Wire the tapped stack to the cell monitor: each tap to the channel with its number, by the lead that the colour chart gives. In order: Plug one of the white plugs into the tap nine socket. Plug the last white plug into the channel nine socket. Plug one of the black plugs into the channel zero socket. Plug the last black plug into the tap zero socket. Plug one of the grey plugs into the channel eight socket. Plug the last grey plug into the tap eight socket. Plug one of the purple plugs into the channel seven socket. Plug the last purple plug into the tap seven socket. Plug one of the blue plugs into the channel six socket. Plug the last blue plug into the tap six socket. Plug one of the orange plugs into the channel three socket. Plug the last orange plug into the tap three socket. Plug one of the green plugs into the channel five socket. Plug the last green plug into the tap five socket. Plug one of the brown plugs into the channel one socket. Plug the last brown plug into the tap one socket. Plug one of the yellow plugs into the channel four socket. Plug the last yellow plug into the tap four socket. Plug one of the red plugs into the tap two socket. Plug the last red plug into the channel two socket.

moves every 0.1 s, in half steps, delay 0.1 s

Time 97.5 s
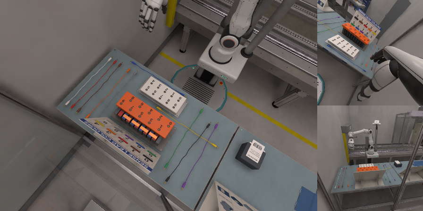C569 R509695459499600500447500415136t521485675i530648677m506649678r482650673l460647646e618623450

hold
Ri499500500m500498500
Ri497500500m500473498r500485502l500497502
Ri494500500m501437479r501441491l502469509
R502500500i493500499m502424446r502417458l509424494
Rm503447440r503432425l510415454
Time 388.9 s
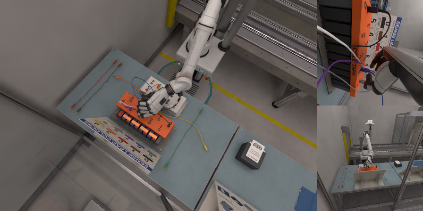C569 R484735339415549519476495403012t524543654i525591656m509562605r486557594l469555584e573628429

R528482500
R536474504498504500500
R552460523488512500500
R563450543478520500500
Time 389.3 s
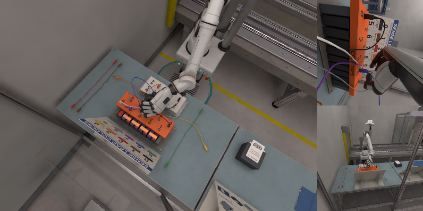C569 R491730340415550520474494404012t524543654i525591656m509562605r486557594l469555584e577626434

R553454561468528500500
R533466568462536499500
R511480568460540499500
R501486566460542499500
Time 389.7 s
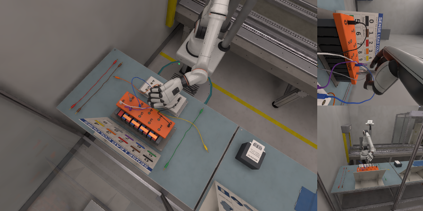C569 R502722352420556523455470416012t524543654i525591656m509562605r486557594l469555584e582623444

R493494564462542499500
R487498562460544499500
R483502558460542499500
R479504558460542501500
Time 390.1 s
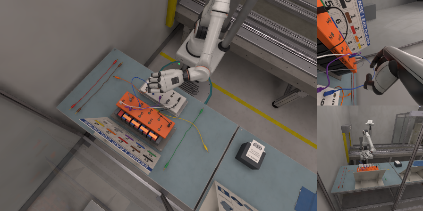C569 R501721364428564526435450442012t524543654i525591656m509562605r486557594l469555584e582623445

R475506558462542501500
R473510556462542499500
R471512554460542499500
R469514556458542501500
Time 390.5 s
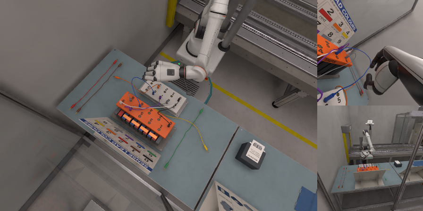C569 R497723376436572525423439480012t524543654i525591656m509562605r486557594l469555584e581624444

R467516554460540501500
R463518552460540499500
R461522549460542499500
R461524549458542499500
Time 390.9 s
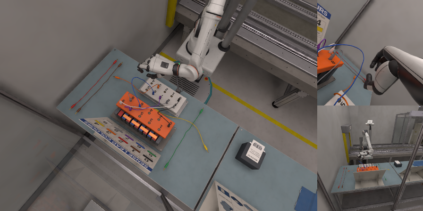C569 R490728388443580517425441528012t524543654i525591656m509562605r486557594l469555584e578624442

R459526547458540501500
R457528547460540501500
R455532545460540499500
R451536541458540499500
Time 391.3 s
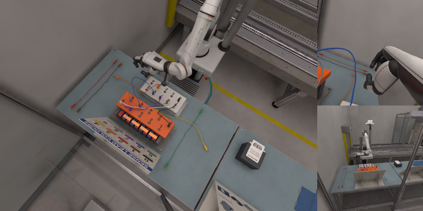C569 R481734398447584507439456565012t524543654i525591656m509562605r486557594l469555584e574625440

R447542539458540499500
R444548535458540499500
R438556529460538499500
R434564521462536499500
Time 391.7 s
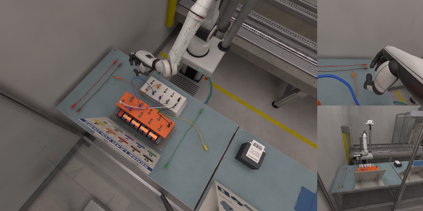C569 R471743404448585497459478588012t524543654i525591656m509562605r486557594l469555584e568626438

R440566507472528500500
R450562499482518502500
R466548496490508502500
R482530496
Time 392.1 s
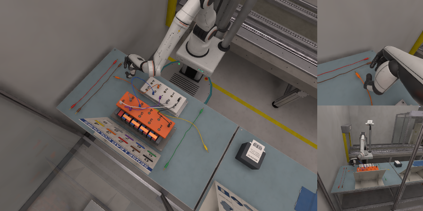C569 R458757406446584490479498598012t524543654i525591656m509562605r486557594l469555584e556632431

R494512498498500500500
hold
hold
hold
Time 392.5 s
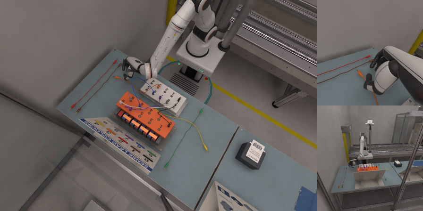C569 R456761405446583489480500598012t524543654i525591656m509562605r486557594l469555584e552634429

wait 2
R494502500
R486506500
R474512498
R464520498
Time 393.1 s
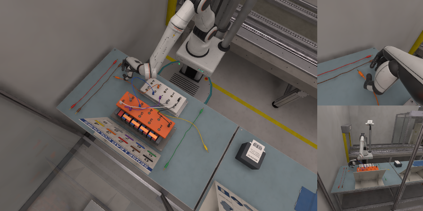C569 R454762405446583489480500598012t524543654i525591656m509562605r486557594l469555584e551635428

R456528495500502500500
R458536495
R472542496500500500500
R486540500500500500500
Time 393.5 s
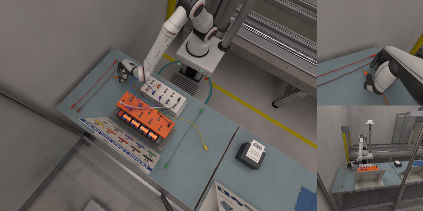C569 R445768404446584489481500598012t524543654i525591656m509562605r486557594l469555584e544641424

R498530500
R502520500
R502514502
R502508502
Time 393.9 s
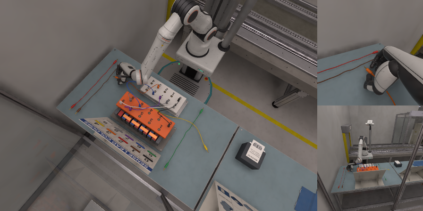C569 R443775404447584490481500598012t524543654i525591656m509562605r486557594l469555584e539645421

R502504502
hold
hold
Rt500507501i501496501
hold
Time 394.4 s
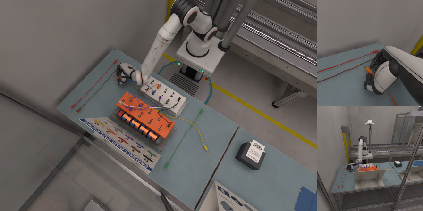C569 R443776404446584489480500598012t525543654i525591656m509562605r486557594l469555584e539646421

Ri500495500
Ri500495500
Ri500495500
Ri501495500
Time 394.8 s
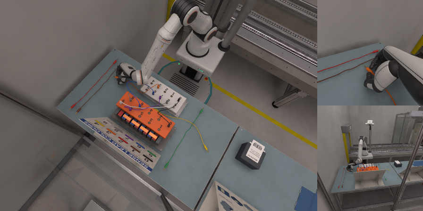C569 R443776404446584489480500598004t525549655i525585657m509562605r486557594l469555584e539645421

Rt499503500i501495500
Rt499504500i501494500
Rt499500499i500499499
Rt499502498i500498498m500500499r500500498l501500499
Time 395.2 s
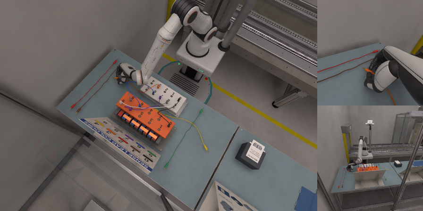C569 R443776404446584489480500598000t525549655i526580658m509562605r486557594l469555584e539645421

Rt499504497i500496497m500500495r500500496l501501496
Rt500506498r500500496
R502496502m500500495r500500496l501501496
R502490504502500500500t500506499i501496498m500500496r500500496l501501497
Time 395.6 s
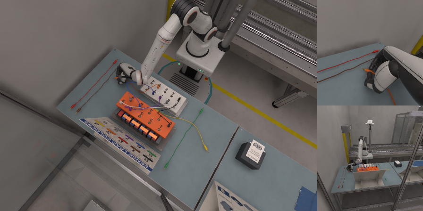C569 R443776404446584489481500598000t525550654i526579656m509562601r486557590l470556581e539646421

R504480504504498500500t500504499m500500496r500500496l501501497
R506472502504494500500t500502500i500498499m500500496r500501496l500501497
R510456502510490500500t501501500m500500496r500501496l500501497
R516434504518484500500m500501497r499502498
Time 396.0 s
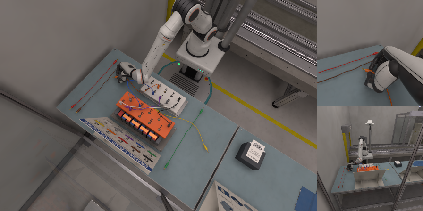C569 R444770404447584491476496597000t524551654i526580656m509562595r486557584l470558576e542642423

R524414502528476500500t501502499m500501499r499502499
R532400498536468498500t501503499i501497499r499502499
R540394491540462499500m500500499r500502498l500500499
R542398487542460499500t501504498i501496498m500501498r500501497l500501498
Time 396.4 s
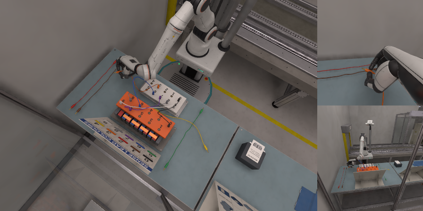C569 R450753404449586499458477588000t525551654i526579656m509563593r486559583l470558575e551635427

R542404481542462501500t500505498i500495498m500501497r500501497
R544408475542462501500t501505498m500501497
R546412469544460501500r499501499l500500499
R546420467542462499500t501506498i501494497
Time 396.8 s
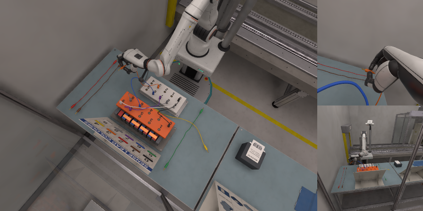C569 R461730399448584512433451556000t525551654i526579657m509564590r486560580l469559573e568626438

R546424463542462499500r500501499
R547426457542460499500
R549430451542460499500
R549436449540460499500
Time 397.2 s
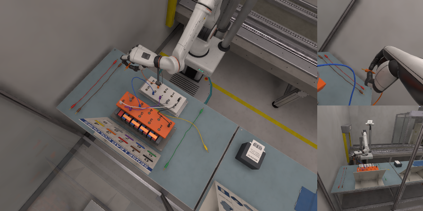C569 R469715392444580522423440522000t525552654i526579657m509564589r486561580l469559572e576624445

R549440447540460499500
R549444443542460499500
R549450437542460499500
R551454431540460499500
